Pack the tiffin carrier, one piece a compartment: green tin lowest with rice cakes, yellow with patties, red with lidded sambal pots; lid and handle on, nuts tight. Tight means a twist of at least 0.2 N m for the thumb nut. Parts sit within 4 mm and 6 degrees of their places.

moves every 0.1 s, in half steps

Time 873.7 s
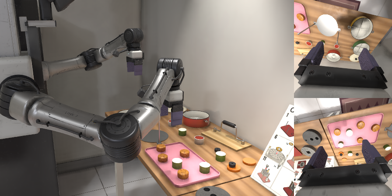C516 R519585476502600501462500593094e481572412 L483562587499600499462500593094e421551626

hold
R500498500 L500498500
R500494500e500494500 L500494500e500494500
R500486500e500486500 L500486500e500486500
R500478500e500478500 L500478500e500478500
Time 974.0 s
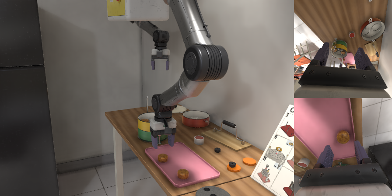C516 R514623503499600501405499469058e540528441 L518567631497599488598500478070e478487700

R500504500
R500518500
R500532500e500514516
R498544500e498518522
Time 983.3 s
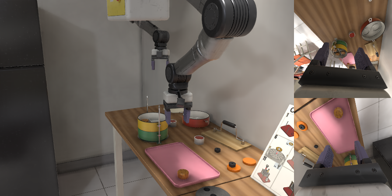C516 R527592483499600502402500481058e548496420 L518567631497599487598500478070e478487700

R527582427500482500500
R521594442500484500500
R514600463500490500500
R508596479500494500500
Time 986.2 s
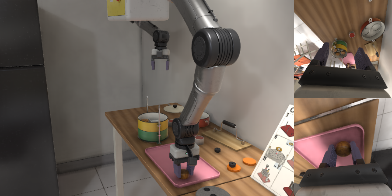C516 R531635470499600502405500470039e544517431 L518567631497599488598500478070e478487700

R499456506500504500500
R496436520498514500500
R492428533500522500500
R492438535500524500500
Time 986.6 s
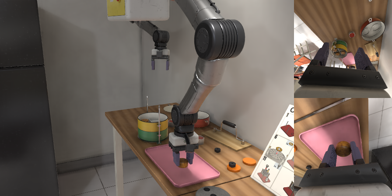C516 R531624474499600501403500478039e545511427 L518567631497599487598500478070e478487700

R495456526500518500500
R498478514500510500500
hold
hold
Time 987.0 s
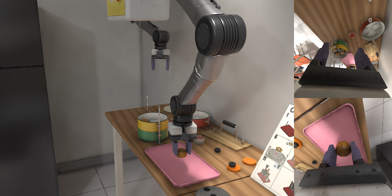C516 R530618477499600502401500486039e545508426 L518567631497599488598500478070e478487700

hold
hold
R498474502
R497444506500502500500
R496418520500504500500
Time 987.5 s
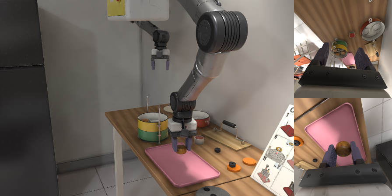C516 R530612478500600502401500487039e546505424 L518567631497599488598500478070e478487700

R493412540500508500500
R486420569500512500500
R480438588500516500500
R476458604500518500500e490564535
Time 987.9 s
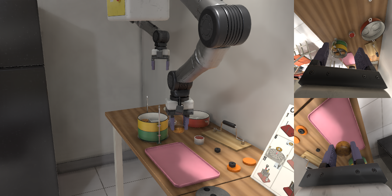C516 R528596490500600501400500494039e546504424 L518567631497599487598500478070e478487700

R473472610500520500500
R475478612500520500500
R475478612500520500500
R475476610500520500500
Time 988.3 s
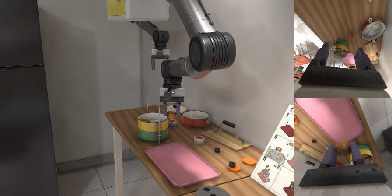C516 R523591512500600501400500508039e541522435 L518567631497599488598500478070e478487700

R475476610502520500500
R475476610502518500500
R477476612500518500500e466578605
R479480612500520500500e467572611
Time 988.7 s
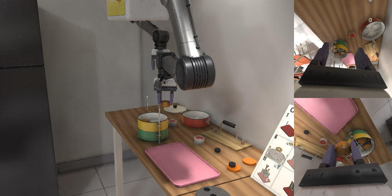C516 R519587532500600502402499520039e534539454 L518567631497599488598500478070e478487700

R479482612500520500500e463562613
R476480608500520500500
R474478606500518500500
R474490606500518500500
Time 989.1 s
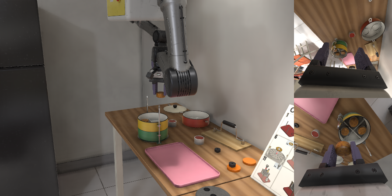C516 R514582557500600502407499536039e526550478 L518567631497599488598500478070e478487700

R478508602500518500500
R485548579500514500500
R490584549502510500500
R496606522e497500512
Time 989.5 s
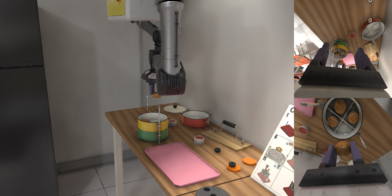C516 R511591574500600501411500545039e520553493 L518567631497599488598500478070e478487700

R497606508e504500504
R498584502
R498556496
R498528496
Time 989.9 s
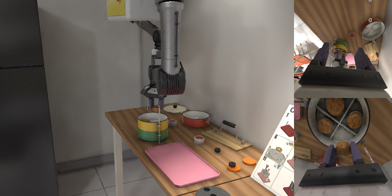C516 R510608575500600502411499546039e520553494 L518567631497599488598500478070e478487700

R500512496
hold
hold
R500518498
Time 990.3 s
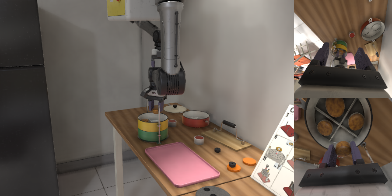C516 R510609575500600502411499545039e520553494 L518567631497599488598500478070e478487700

R500536498
R500548498
R500548500
R500542500
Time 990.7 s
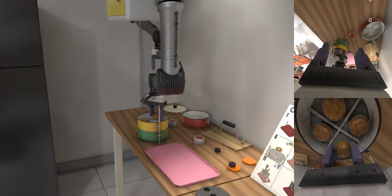C516 R510618575500600502411499545039e519553495 L518567631497599488598500478070e478487700

R500530498
R500516498
hold
hold
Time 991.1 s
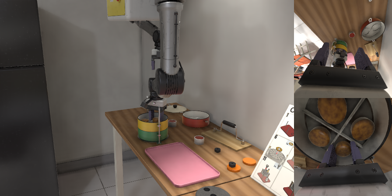C516 R510622575500600502411499545039e519553496 L518567631497599488598500478070e478487700

R500500500498500500507
hold
R500500500500500500500
hold
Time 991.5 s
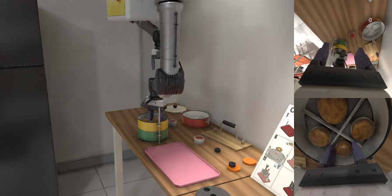C516 R510622575500600502411500545046e519553496 L518567631497599488598500478070e478487700

hold
hold
R500480500 L514512487502494500460
R500458500 L529528471502488500460
R502438498500492500500 L550544453504480500460
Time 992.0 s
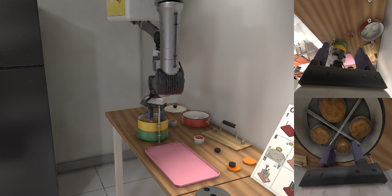C516 R510618575500600502411499545046e519553495 L521569629498599488598500482070e482490699

R502432500502480498500e523498491 L558554446506476501500
R502428500502470498500e533498492 L567558439506472499466
R507430495502466498524e537498492 L569560439506472499500
R518436484502464500500 L566562437504472498500
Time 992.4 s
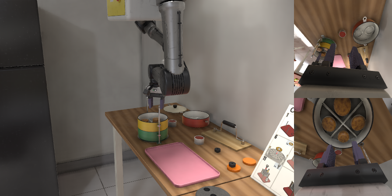C516 R511603574501600503404500529046e525553493 L534581617499600492600501501035e498505689

R531446475504462500500 L561564439504472500500e568562435
R545458463504462498500 L559568442506472501500e558560432
R552466454502462498500 L556572448506470501500e546560429
R556470452502462500500 L543582457506470501500e530560429
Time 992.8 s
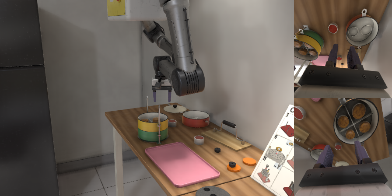C516 R519594567500600506400500502063e537550485 L546595605500600496598501521028e510518675

R558472452502462502500 L532590465506470501500
R558470454504464500500 L523596476506472501500
R556466452504464500500 L514594485506474501500
R554464452504464500500 L505576494504480500500
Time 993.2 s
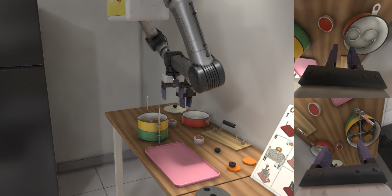C516 R530587557498600508403500476070e551544474 L552614599499600500591501541028e512529661

R554466452502462502500 L502552500502486500500
R554468454502462502500 L502526504
R556470454504464502500
R556470452504464502500 L500500500500500500500
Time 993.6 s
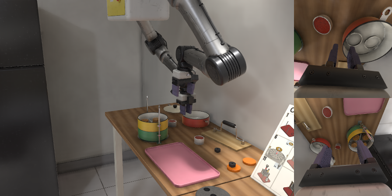C516 R541580548494599510413500451070e563533464 L552621600499600501589501546028e511532657

R554468452502464502500
R554466452502462500500
R556468452502462502500
R556470452502464502500
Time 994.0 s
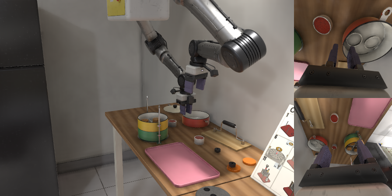C516 R551573537490599509429500429070e572520453 L552621600499600501588501547028e511532657

R554470452502466502500
R545472461502470502500
R534478470502476502500
R518488484
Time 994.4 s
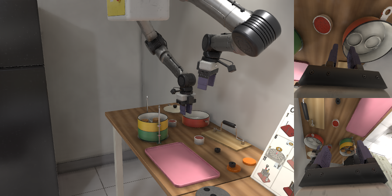C516 R561568529487599508446500416070e576508445 L552621599499600501589501546028e511532657

R507496495500496500500
hold
hold
L500518502
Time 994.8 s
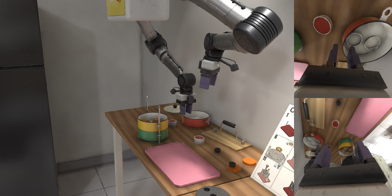C516 R561567528487599508448500415070e576507444 L552621600499600501589501546028e511532657

L497534506
L497546506
L500546504
L500540500
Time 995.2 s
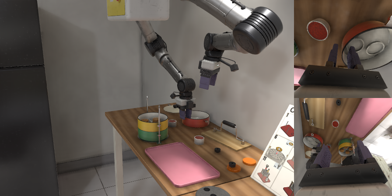C516 R561567528487599508448500415070e576507444 L552630601499600501589501546028e511535653

L500528502
L500514502
hold
hold
L500500500500500500472
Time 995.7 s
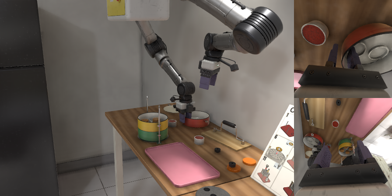C516 R561567528487599508448500415070e576507444 L552634601499600501589501546028e511536651

hold
L500500500
hold
hold
hold
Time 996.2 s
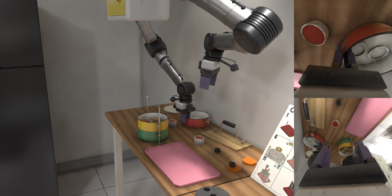C516 R561567528487599508448500415070e576507444 L552634601499600501589501546006e511536651

hold
hold
L500496500
L498478500e504490517
